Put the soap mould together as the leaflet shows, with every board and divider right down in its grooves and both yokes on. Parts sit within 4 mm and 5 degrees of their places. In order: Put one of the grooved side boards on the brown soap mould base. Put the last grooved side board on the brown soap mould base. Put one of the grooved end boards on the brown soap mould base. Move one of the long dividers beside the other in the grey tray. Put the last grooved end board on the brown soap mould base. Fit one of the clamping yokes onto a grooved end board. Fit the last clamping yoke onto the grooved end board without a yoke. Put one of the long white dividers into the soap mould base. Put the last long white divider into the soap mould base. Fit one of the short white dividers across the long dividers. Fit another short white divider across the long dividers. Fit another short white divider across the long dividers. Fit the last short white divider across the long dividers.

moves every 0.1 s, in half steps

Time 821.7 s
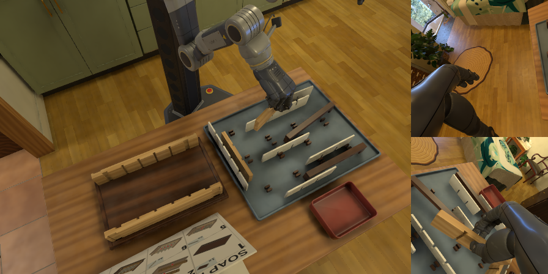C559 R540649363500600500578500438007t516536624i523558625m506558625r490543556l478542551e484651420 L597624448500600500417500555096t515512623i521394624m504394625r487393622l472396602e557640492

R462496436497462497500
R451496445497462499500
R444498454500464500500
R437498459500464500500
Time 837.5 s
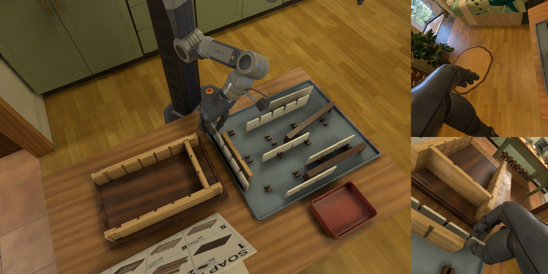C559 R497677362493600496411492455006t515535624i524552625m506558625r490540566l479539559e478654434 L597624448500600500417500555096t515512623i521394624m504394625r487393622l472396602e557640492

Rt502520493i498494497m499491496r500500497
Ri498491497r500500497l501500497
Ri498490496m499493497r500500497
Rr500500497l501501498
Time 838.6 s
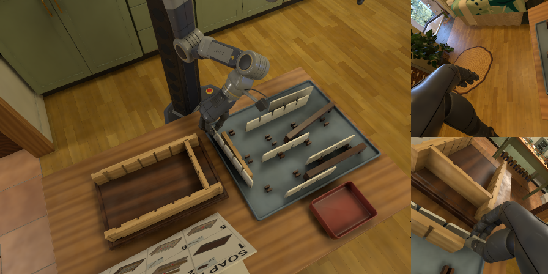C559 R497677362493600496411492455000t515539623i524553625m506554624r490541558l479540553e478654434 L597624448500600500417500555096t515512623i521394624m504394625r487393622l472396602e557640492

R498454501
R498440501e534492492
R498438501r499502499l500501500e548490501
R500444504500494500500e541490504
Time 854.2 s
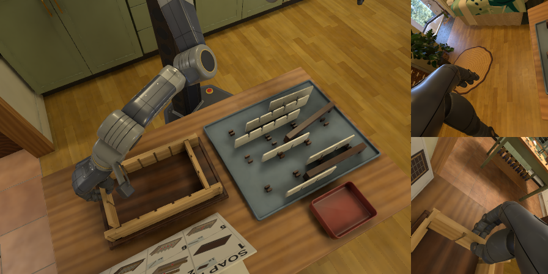C559 R427659305497600503407498462007t514535624i523557626m506557626r490542556l478542551e486628382 L597624447500600500417500555096t515512623i521394624m504394625r487393622l472396602e557640492

R503506497
R501506497
R500508500
R500510504497500499500
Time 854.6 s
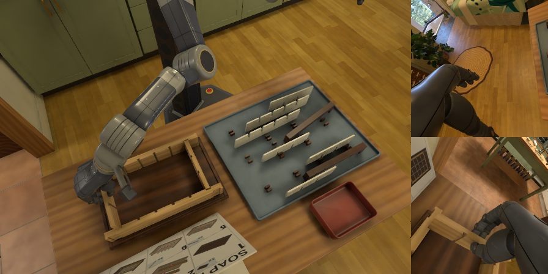C559 R427661304497600503407498462007t514535624i523556626m506557626r490542556l478542551e485628382 L597624447500600500417500555096t515512623i521394624m504394625r487393622l472396602e557640492

R499510507
R497508508495500498500
R497508508495500498500
R499508507495500498500
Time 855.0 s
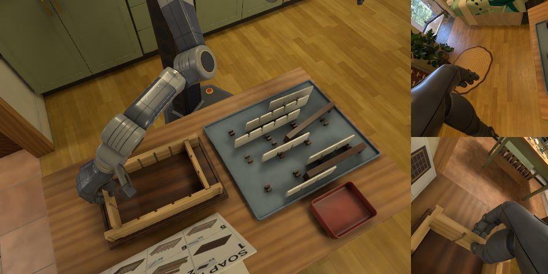C559 R427664305498600500407499462007t514535624i523556626m506557626r490542556l478542551e486630384 L597624448500600500417500555096t515512623i521394624m504394625r487393622l472396602e557640492

R498508505
R499508503
R499510503
R499510503
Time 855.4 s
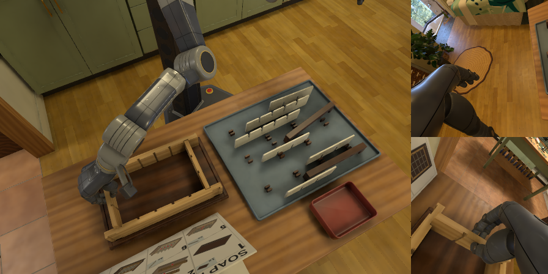C559 R427666305499600499407499462007t514535624i523556626m506557626r490542556l478542551e485631385 L597624447500600500417500555096t515512623i521394624m504394625r487393622l472396602e557640492

R499510503
R499508503
R499508503
R499508503
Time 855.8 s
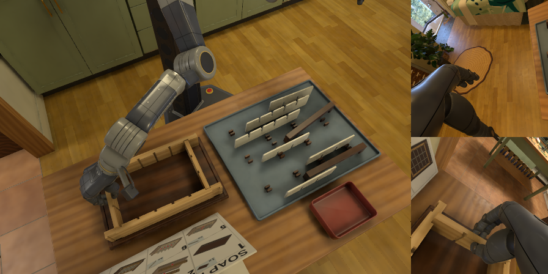C559 R427669305499600499407499462007t514535624i523556626m506557626r490542556l478542551e485632386 L597624448500600500417500555096t515512623i521394624m504394625r487393622l472396602e557640492

R500508504
R500508504
R499510503t504521493m499489495r500501500
R499510503
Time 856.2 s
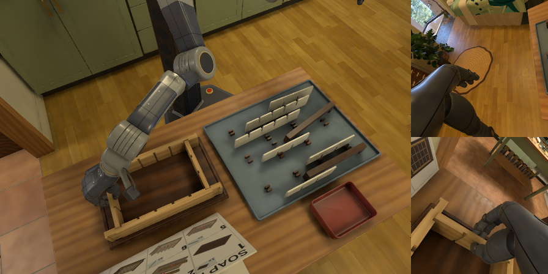C559 R427671305499600499407499462007t514535624i523556626m506557626r490542556l478542551e485633387 L597624447500600500417500555096t515512623i521394624m504394625r487393622l472396602e557640492

R500508504
R500508504
hold
hold
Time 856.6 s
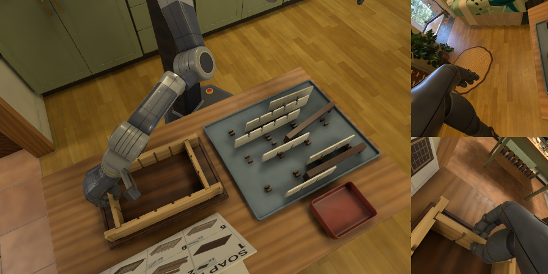C559 R427672305499600498407498462007t514535625i523556626m506557626r490543556l478542551e485633387 L597624448500600500417500555096t515512623i521394624m504394625r487393622l472396602e557640492

R499506503
hold
R499498503500500500500
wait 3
R499498503
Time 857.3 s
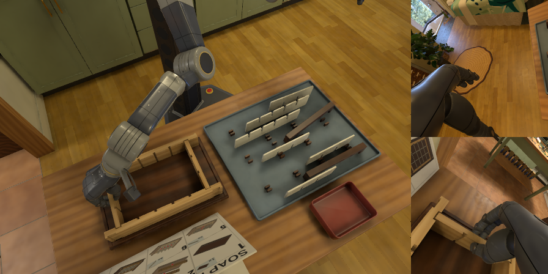C559 R427672305499600499407498462007t514535625i524556626m506557625r490543556l478542551e485633387 L597624448500600500417500555096t515512623i521394624m504394625r487393622l472396602e557640492

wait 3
Rt503522492i499489496m500490495
Rt502512496i499494498m500494497
Rt500501500i500499500m500499500
Rt500499500i499501500m500501500
Rt500498500i499503500m500503500
Rt500497500i500504500m499504500
Rt500494500i500508500m500507500r500499502l500499501
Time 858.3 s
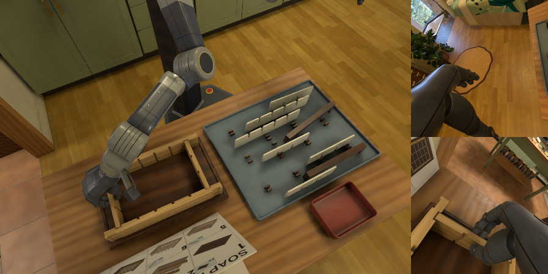C559 R427672305499600499407498462014t514531625i523560626m505560626r490543556l478542551e485633387 L597624447500600500417500555096t515512623i521394624m504394625r487393622l472396602e557640492

Rt501496500i500506500r500500504l501498503
Rt501498499r500499504l501498506
Rt501501499r500498506l500499504
Ri501500500r500498505l500500502
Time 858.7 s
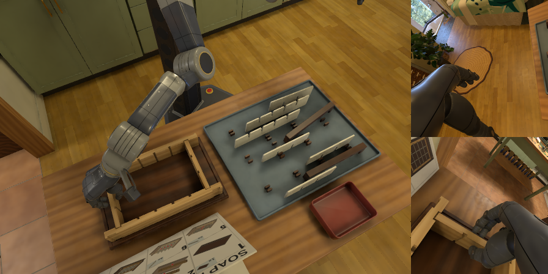C559 R427672305499600499407498462022t515528624i523565626m506565626r490541562l478540556e485633387 L597624447500600500417500555096t515512623i521394624m504394625r487393622l472396602e557640492

Rr500499505l500500502
Rr500500502
Rr500500502
Rl501500501
Rl501500501
R499490503t500498500i500502499m500502499
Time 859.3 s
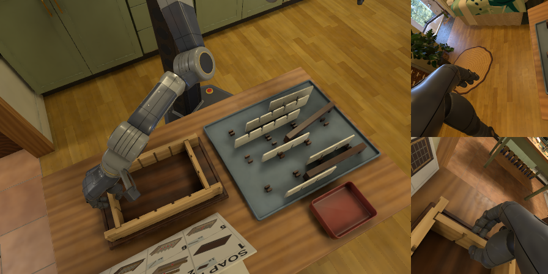C559 R427672305499600499407498462021t515529624i524565626m506565626r490540566l479540558e485633387 L597624447500600500417500555096t515512623i521394624m504394625r487393622l472396602e557640492

R501474502l500500501
R509456507500496500500i500502500l500499501
R528444514500490500500
R552450526500484500500
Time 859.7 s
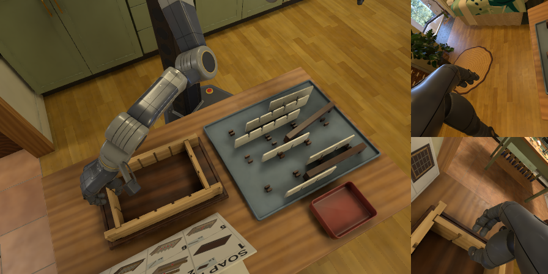C559 R430664306499600498409498459025t515527624i524567625m506567625r490540566l478539559e487632387 L597624447500600500417500555096t515512623i521394624m504394625r487393622l472396602e557640492

R572470537500478500500
R588486543502474499500
R597492544502472499500
R598494543501470497500
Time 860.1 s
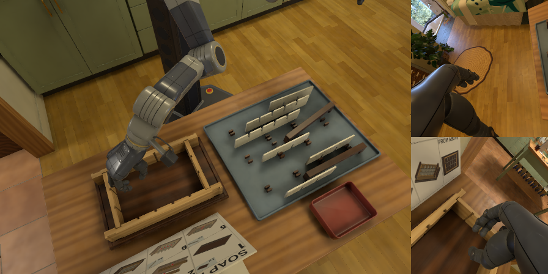C559 R448659315499600498418498442025t515527624i524567626m506567625r490540566l478539559e494639399 L597624448500600500417500555096t515512623i521394624m504394625r487393622l472396602e557640492

R598496543501468497500
R598496543502468499500
R598496543500468500500
R598498543500466500500
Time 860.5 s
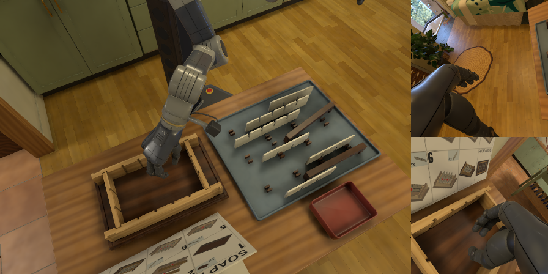C559 R470659323499600498435498424025t515527624i524567626m506567625r490540566l478539559e496645413 L597624447500600500417500555096t515512623i521394624m504394625r487393622l472396602e557640492

R597502544502464499500
R593502546501464497500
R592502548501464497500
R592502548502464499500
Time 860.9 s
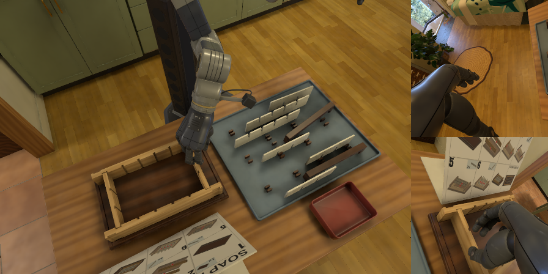C559 R491659333500600498458499409025t515527624i524567626m506567625r490540566l478539559e493649424 L597624448500600500417500555096t515512623i521394624m504394625r487393622l472396602e557640492

R595500545502464499500
R596498542502464499500
R594496543502464499500
R593496546500466500500e506500519
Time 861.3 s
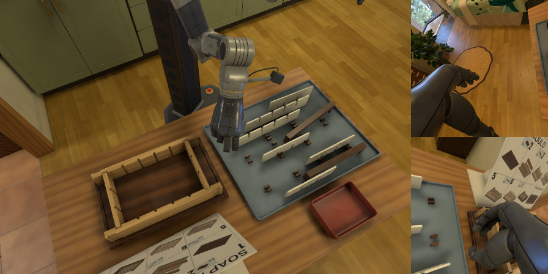C559 R512659343500600499484499401025t515527624i524567626m506567625r490540566l478539559e491651429 L597624448500600500417500555096t515512623i521394624m504394625r487393622l472396602e557640492

R591498546499466498500
R590498544501464497500
R591500542502464499500
R594500543500466500500
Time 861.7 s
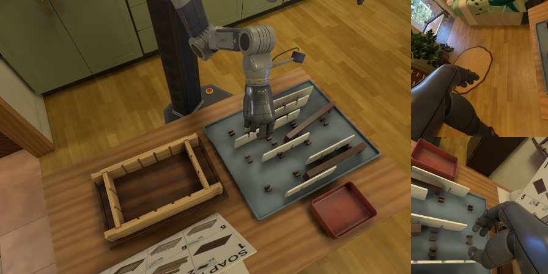C559 R533659352500600500511500401025t515527624i524567626m506567625r490540566l478539559e492651432 L597624448500600500417500555096t515512623i521394624m504394625r487393622l472396602e557640492

R594500543500466500500
R594498543500466500500
R595498545500468500500
R595502545501470497500
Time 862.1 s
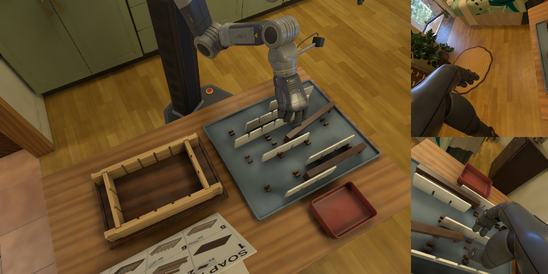C559 R554659361500600500536500407025t515527624i524567626m506567625r490540566l478539559e497649432 L597624448500600500417500555096t515512623i521394624m504394625r487393622l472396602e557640492

R595506545501470497500
R586518540500472500500
R574536536500476500500
R552548526499482498500
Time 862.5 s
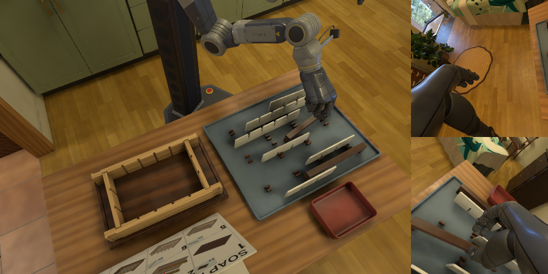C559 R574664370499600500555501416025t515527624i524567626m506567625r490540566l478539559e502646432 L598624448500600500417500555096t515512623i521394624m504394625r487393622l472396602e557640492

R525544513499488498500
R504532505501492497500
R498514501
hold
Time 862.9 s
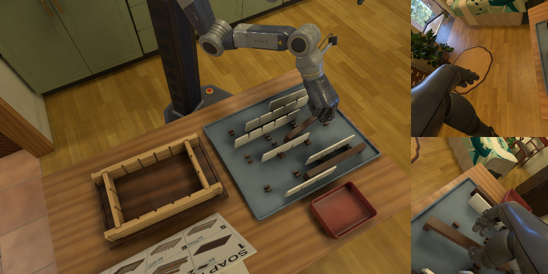C559 R577671372500600500560500420025t515527624i524567626m506567625r490540566l478539559e500647433 L597624448500600500417500555096t515512623i521394624m504394625r487393622l472396602e557640492

hold
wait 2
R496500500
R495500498
hold
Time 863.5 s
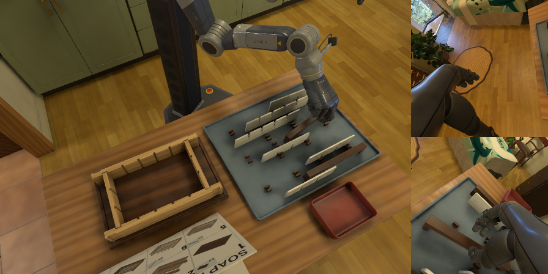C559 R577671371501600501560500420025t515527624i524567626m506567625r490540566l478539559e500647433 L597624448500600500417500555096t515512623i521394624m504394625r487393622l472396602e557640492

hold
hold
R499508503498500501500
R500520504
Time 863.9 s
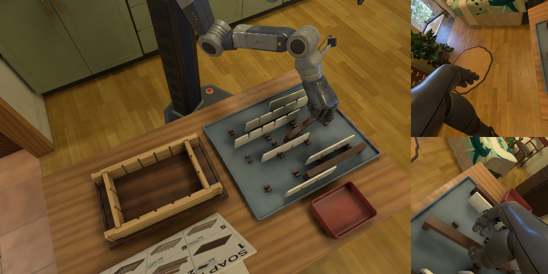C559 R577673371500600500560500420025t515527624i524567626m506567625r490540566l478539559e500648433 L597624448500600500417500555096t515512623i521394624m504394625r487393622l472396602e557640492

R499526503
R499526503
R498522501
R498516501
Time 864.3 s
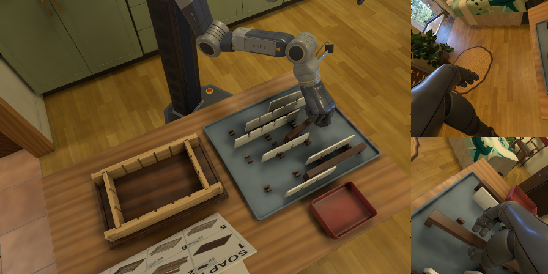C559 R577678372500600500560500420025t515527624i524567626m506567625r490540566l478539559e498648433 L597624448500600500417500555096t515512623i521394624m504394625r487393622l472396602e557640492

R498506501
R498500501
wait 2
Rt500505500i500494500m500496500
hold
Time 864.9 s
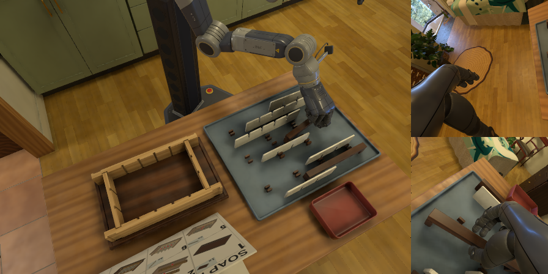C559 R577679372500600500560500420021t515529624i524564626m506565625r490540566l478539559e497649433 L597624448500600500417500555096t515512623i521394624m504394625r487393622l472396602e557640492

Rt500505500i500494499m500496500
Rt500504500i500494499m500496500
Rt500499500i500499500m500496501
Ri499500500m500496500
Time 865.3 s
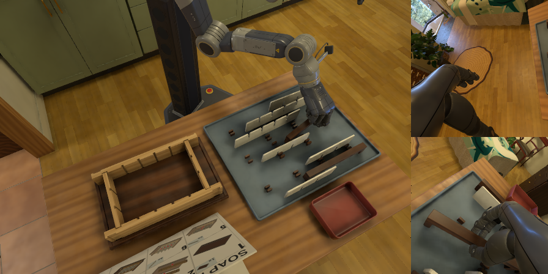C559 R577679371500600500560500420016t515530625i524561626m506561626r490540566l478539559e498649433 L597624448500600500417500555096t515512623i521394624m504394625r487393622l472396602e557640492

Rt501506498i499498499m500499499r500500499
Rt501515496i499494498m500497498r500500497l501501498
Rt502522493i499491497m500494496
Ri498490497m500492496r500500497l501501497
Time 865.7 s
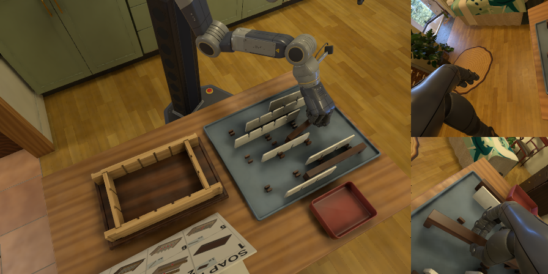C559 R577679372500600500560500420013t515533624i524560625m506562625r490540564l479540558e497649433 L597624448500600500417500555096t515512623i521394624m504394625r487393622l472396602e557640492

Rm500491496r500500497
R498486501i498489496r500500497l500500498
R498464501r500500497l500500498
R501444502r500500497l500500498
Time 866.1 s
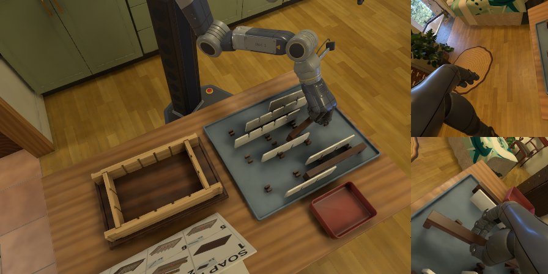C559 R577674372500600500560500420013t515533624i524560625m507561625r490540560l479540555e498648433 L597624448500600500417500555096t515512623i521394624m504394625r487393622l472396602e557640492

R500436500
R492428497501504502500i498490497r500501497l500501498e534482499
R482418493501512502500
R461422486500520500500
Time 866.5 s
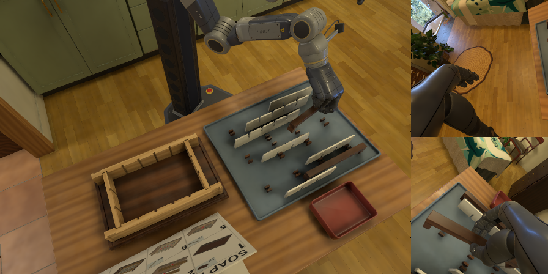C559 R575657370500600500555500417013t515533624i524560625m507561625r490541557l478541552e505645432 L598624448500600500417500555096t515512623i521394624m504394625r487393622l472396602e557640492

R432440472498524501500r500501499l500501498
R410462462500526500500
R399484456500528500500
R398498454500530500500t503519494r500501499
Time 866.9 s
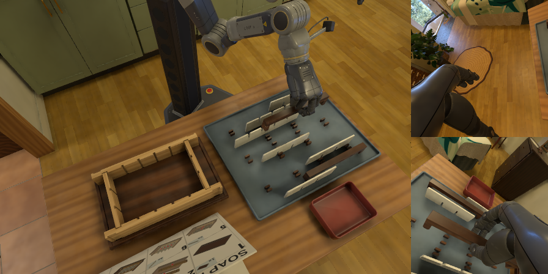C559 R555651361500600499537499407013t515533624i524560625m507561625r490542557l478542551e503646431 L597624448500600500417500555096t515512623i521394624m504394625r487393622l472396602e557640492

R400502453500532500500
R403500454499532503500
R403500454499532503500
R403498454498534501500
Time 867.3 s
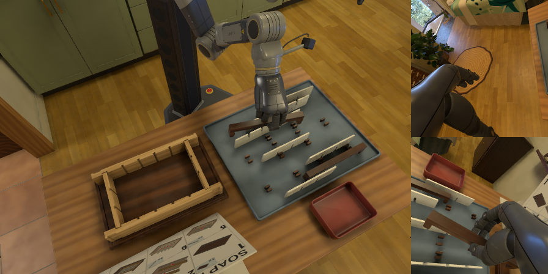C559 R534651351500600499513499401013t515533624i524560626m507561625r490542556l478542551e498648429 L597624448500600500417500555096t515512623i521394624m504394625r487393622l472396602e557640492

R401498455500534500500
R402496457500534500500
R400496459498536501500
R399496462498536501500
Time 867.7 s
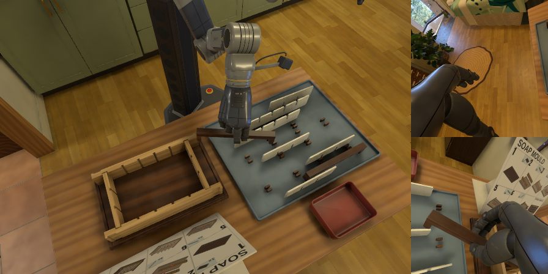C559 R512651341500600499486499401013t515533624i524560626m507561625r490542556l478542551e496648426 L597624448500600500417500555096t515512623i521394624m504394625r487393622l472396602e557640492

R401498461499536503500
R402498459499536503500
R402498457498536501500
R401496455498534501500e514482461
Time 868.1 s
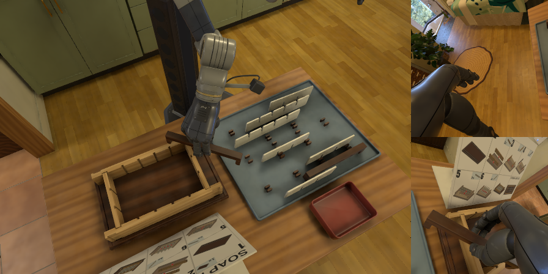C559 R490651332499600499459498409013t515533624i524560626m507561625r490542556l478542551e497647420 L597624448500600500417500555096t515512623i521394624m504394625r487393622l472396602e557640492

R400498453500534500500
R400500453498534501500
R399500456499534503500
R400498458499534503500
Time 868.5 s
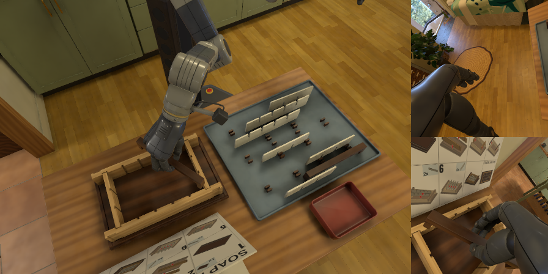C559 R468651321498600500437499422013t515533624i524560626m507561625r490542556l478542551e498642408 L597624448500600500417500555096t515512623i521394624m504394625r487393622l472396602e557640492

R402498459498534501500
R404500458498532501500
R404498458498530501500
R402496459498530501500
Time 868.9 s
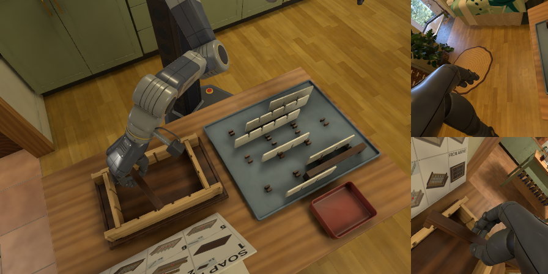C559 R447651311498600500420499440013t515533624i524560626m507561625r490542556l478542551e495635395 L597624447500600500417500555096t515512623i521394624m504394625r487393622l472396602e557640492

R402498457499528503500
R406506457499526503500
R413518463498524501500t504518494i498489496m499491496r499501500
R435526475498518501500
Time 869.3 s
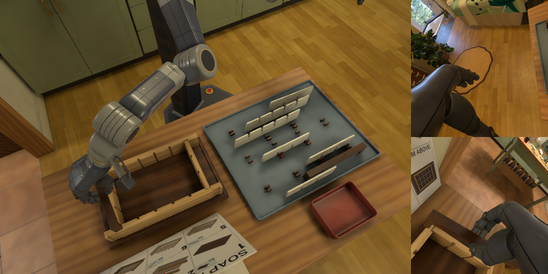C559 R426654302498600501410498456013t516533624i524560626m506561625r490543556l478542551e486627382 L597624447500600500417500555096t515512623i521394624m504394625r487393622l472396602e557640492

R466532486498510501500
R491526495498506501500
R500512500
hold
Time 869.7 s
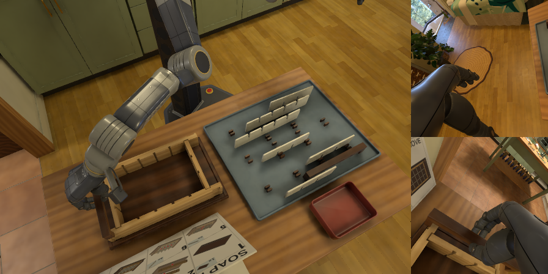C559 R424659301497600500408498460013t516533624i524560626m506561625r490543556l478542551e483627380 L597624448500600500417500555096t515512623i521394624m504394625r487393622l472396602e557640493

hold
hold
hold
hold
R502496506
